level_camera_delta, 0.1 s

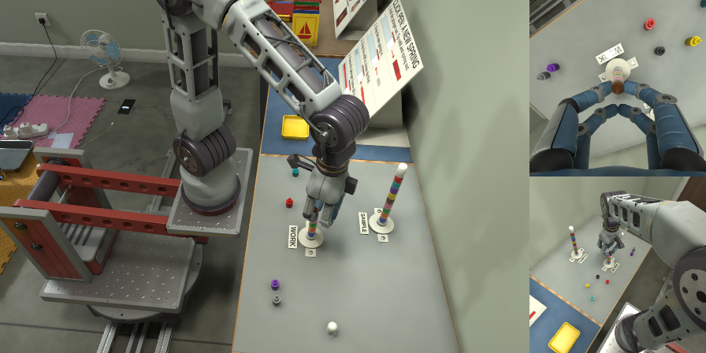R 125 663 498, 0 100 0, 50 0 86, 12, tips 18 -14 146, 18 15 146, -18 7 143, -18 -7 143. Camera 771, 0 74 68, 100 0 0

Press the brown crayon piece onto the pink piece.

R500504500500500500488t500508497i500488496m500497499r500503499
